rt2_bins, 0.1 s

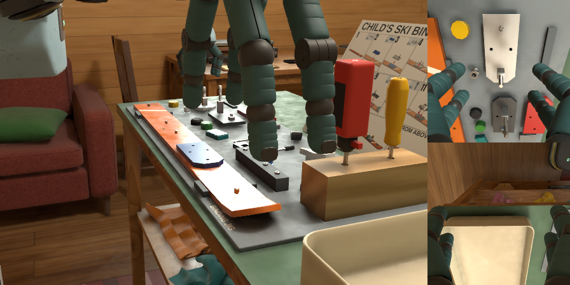R 216 -671 1067, 0 0 -100, 0 100 0, 112, tips 19 -66 131, 19 66 131, -19 66 131, -19 -66 131. L 499 295 934, -1 -1 -100, 100 -1 -1, 74, tips 19 45 131, 19 -45 131, -19 -45 131, -19 45 131. Base. Camera 89 -955 1140, 32 90 -30, 94 -34 0

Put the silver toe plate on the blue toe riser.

0 128 128 128 128 128 128 0 128 128 128 128 128 128 128 128 128 128 128 128 128 128 121 128 128 128 86 128 128 128 128 128 128 128 128 128 128 128 128 128 128 128
